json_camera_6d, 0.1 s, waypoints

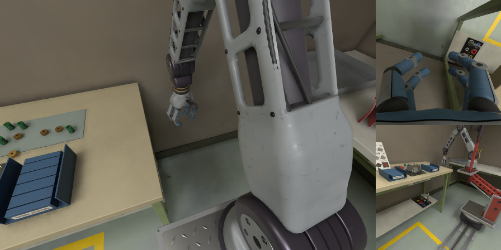R -23 -31 715, 0 66 75, -79 47 -40, 51, tips 18 -39 147, 18 28 147, -18 29 147, -18 -28 147. Base. Head -19 49. Camera 1373, 0 -65 -76
{"arm": {"position": [-0.023, -0.031, 0.715], "rotation": [0.616, 0.592, -0.519, -0.787, 0.466, -0.404], "gripper": 0.051, "thumb": [0.018, -0.039, 0.147], "index": [0.018, 0.028, 0.147], "middle": [-0.018, 0.029, 0.147], "ring": [-0.018, -0.028, 0.147]}, "base": [0.000, 0.000, 0.000], "head": [-0.331, 0.857]}

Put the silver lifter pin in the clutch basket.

{"arm": {"position": [-0.038, -0.006, 0.788], "rotation": [0.678, 0.554, -0.483, -0.736, 0.510, -0.446], "gripper": 0.034, "thumb": [0.018, -0.025, 0.147], "index": [0.018, 0.023, 0.147], "middle": [-0.018, 0.023, 0.147], "ring": [-0.018, -0.023, 0.147]}, "base": [0.000, 0.000, 0.000], "head": [-0.337, 0.856]}
